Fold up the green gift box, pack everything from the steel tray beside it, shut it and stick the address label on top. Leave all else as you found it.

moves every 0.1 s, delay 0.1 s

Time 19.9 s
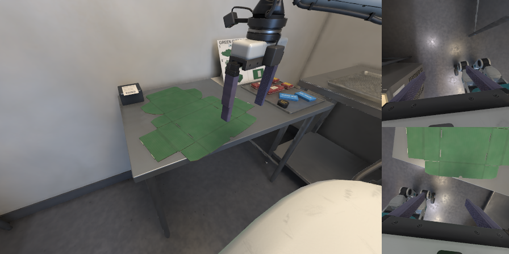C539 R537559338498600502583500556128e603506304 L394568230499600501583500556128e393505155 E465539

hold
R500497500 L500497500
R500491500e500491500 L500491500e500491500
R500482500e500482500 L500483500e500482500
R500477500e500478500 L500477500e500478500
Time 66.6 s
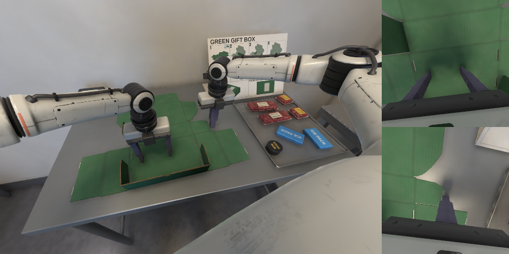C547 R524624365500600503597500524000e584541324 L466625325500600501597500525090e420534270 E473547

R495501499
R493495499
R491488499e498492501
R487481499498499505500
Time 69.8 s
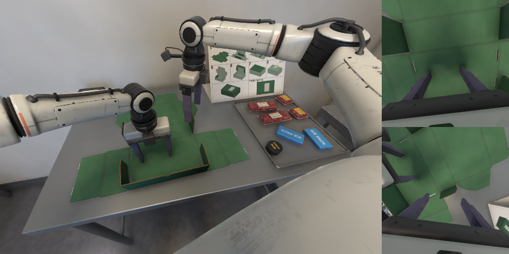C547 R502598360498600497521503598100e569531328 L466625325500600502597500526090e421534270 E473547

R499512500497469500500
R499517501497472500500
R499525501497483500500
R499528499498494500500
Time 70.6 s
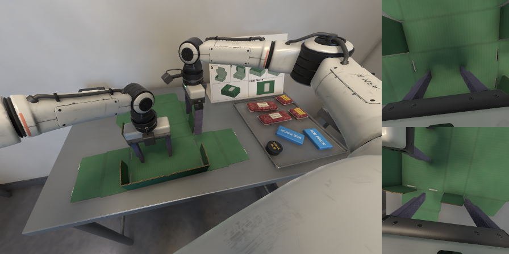C547 R502609355500600492475508596124e570536328 L466626325500600502597500526090e421534270 E473547

R508485472496500499500
R510485467493500498500
R511491464492500498500
R510497465493500498500
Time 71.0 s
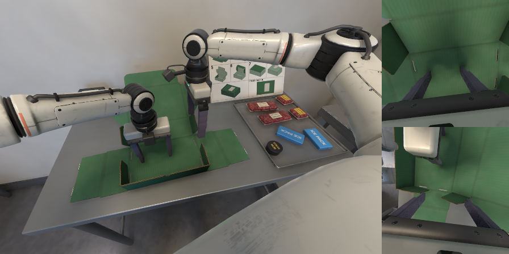C547 R505601344500599490475510596125e577533327 L466625325500600502597500526090e421534270 E473547

R509503469
R507508475498500499500
R505512485503500500500e509501497
R503515493507500501480e508500497
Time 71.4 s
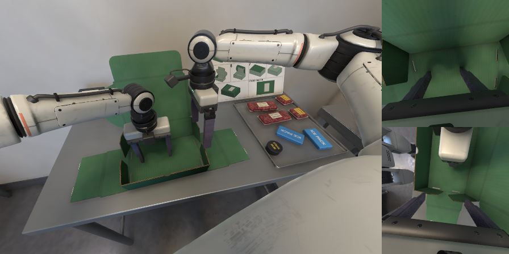C547 R508601332500600490475509596123e582533325 L466625325500600502597500526090e421534270 E473547

R501515497506500501500
R501514499502500501461
R501514500
R501514500498500499480
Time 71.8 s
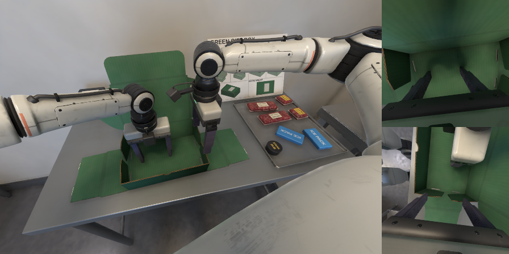C547 R508604331497600501475499597089e584534324 L466625325500600502597500526090e421534270 E473547

R501513500
R501514500 L499512500499501499460
R501515500 L495504499500501496460
L490492497502501492460
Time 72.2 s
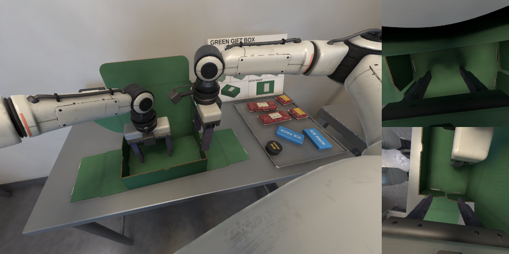C547 R508605331497600501475499597078e584534325 L466625325500600502597499525090e419534270 E473547

L482473494502500490500
L479453493502500491460
L478445492501500494460e470472477
L473447491499500498460e477470477
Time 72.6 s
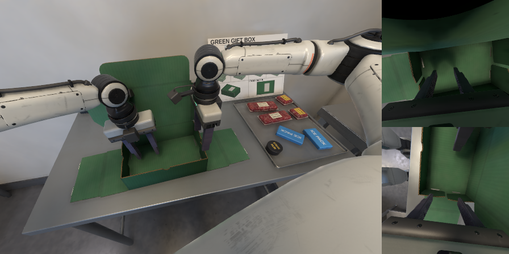C547 R508605331497600501475499597078e584534324 L459611322513599506596486525050e403526260 E473547

L460463488498500501460
L446481485498500504460
L438493484498500505475
L437500483497500505500e476497472
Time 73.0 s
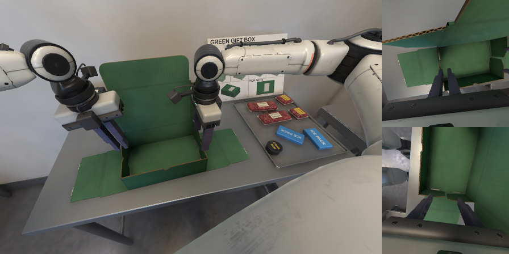C547 R508605331497600501475499597078e584534324 L439596315510599505596489525007e391521248 E473547

L438507483497500505500e479499473
L438512484498500505500e480503473
L438519485498500505500e482508475
L443525487498500504500e485512479
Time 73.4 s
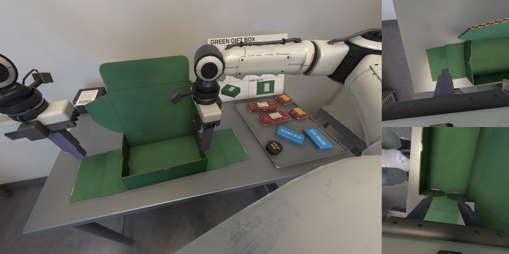C547 R508605331497600501475499597078e584534324 L415599308504600503597495525000e384521239 E473547

L461539492499500503500e491516490
L481550497
L493546501
L498536502
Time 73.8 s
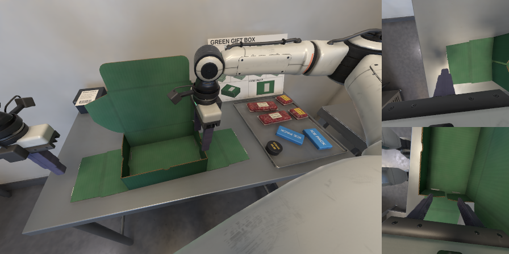C547 R508605331497600501475499597078e584534324 L397617304500600501597499525000e379531234 E473547

L501526502
L501518501
L500509501
L500506501
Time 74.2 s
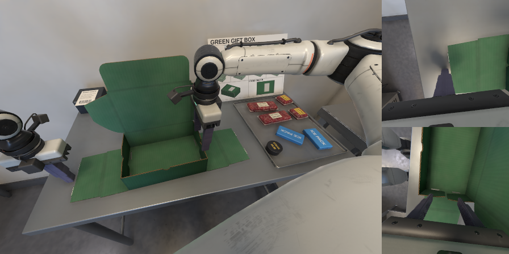C547 R508605331497600501475498597078e584534325 L397626304500600502597500525000e379534235 E473547

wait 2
L504504502
L507502503
L510501504
L510501504
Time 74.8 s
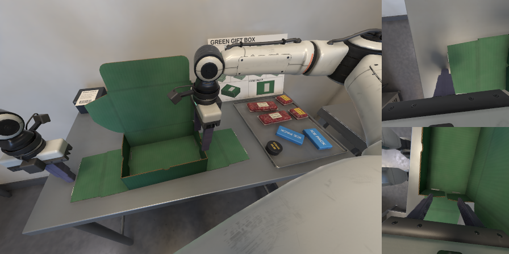C547 R508605331497600501475499597078e584534324 L398626304500600501597500525000e380534236 E473547

L507500503
L507499503
L506496503501500496500
L507491504502501493500
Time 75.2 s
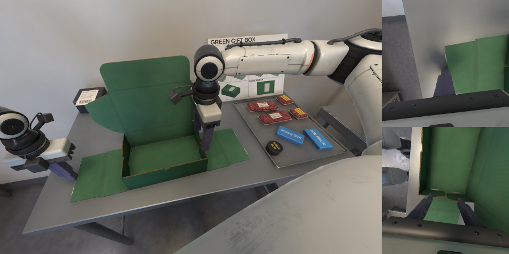C547 R509605331498600501475499597078e584534324 L399626305499600501597501525000e380534236 E473547

L509485504502501491500
L511479505502500490500e496494491
L514477506503500489500e496494491
L518477506503500489500e496496491
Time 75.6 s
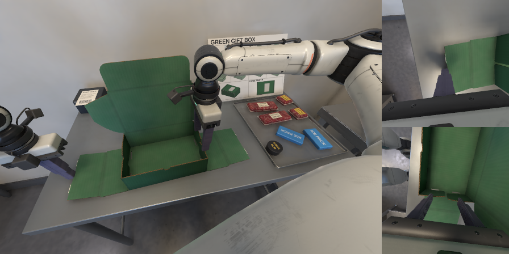C547 R508605331497600501475499597078e584534324 L401619305510599504596489525000e378532232 E473547

L520482507502500490500
L519488506502500492500
L514495505
hold
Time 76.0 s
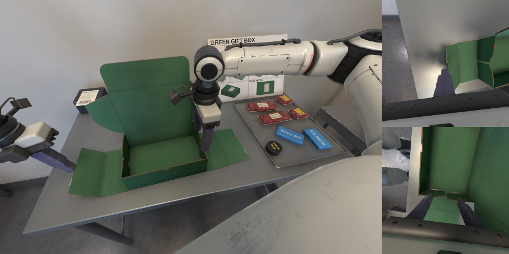C547 R508605331497600501475499597078e584534325 L407611307521597507594477525000e377531230 E473547

hold
hold
L488509499500501496500
L473516496501501495500
